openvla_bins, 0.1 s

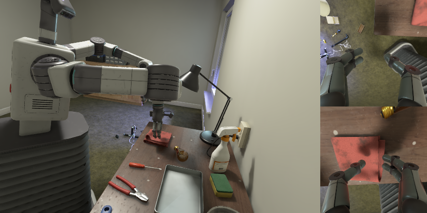R -8 151 949, 1 94 33, -22 33 -92, 38, tips 0 -27 145, 12 28 146, -12 28 146. L -105 -42 1189, -2 94 33, -22 32 -92, 49, tips 0 33 145, 12 -32 146, -12 -32 146. Camera 1297, 9 -93 -35

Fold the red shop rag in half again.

134 133 129 129 126 133 54 128 135 126 128 123 127 128 123 127 128 128 128 128 128 128 98 128 128 128 128 128 128 128 128 128
